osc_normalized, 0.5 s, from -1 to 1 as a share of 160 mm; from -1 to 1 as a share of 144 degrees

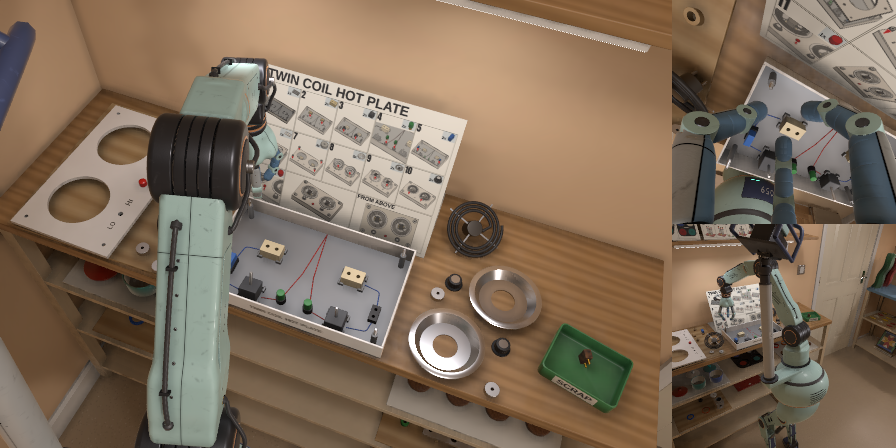R 498 158 139, 1 -1 -100, 0 -100 1, 37, tips 0 -26 147, 23 13 147, -23 13 147. Base. Camera -177 -218 1030, 57 17 -80, 35 -94 5

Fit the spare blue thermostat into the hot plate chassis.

[0.241, 0.665, -0.116, 0.000, 0.000, -0.004, 0.49, 0.000, 0.000, 0.000, 0.000, 0.000, 0.000, 0.000, 0.000, 0.000, 0.000, 0.000, 0.000]
